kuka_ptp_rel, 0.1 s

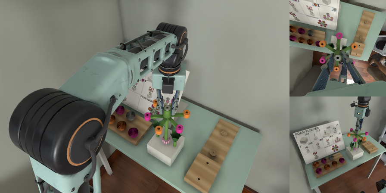R joints -18 12 -11 93 3 76 159, 477 65 295, 0 0 -100, 46 -89 0, 29. Torso joints 229. Base. Camera 84 -157 842, 53 43 -73, 58 -81 -6

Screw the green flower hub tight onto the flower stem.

PTP_REL {A1 -0.08, A2 0.04, A3 -0.10, A4 0.03, A5 0.02, A6 -0.06, A7 1.31}
GRIP(41.6)
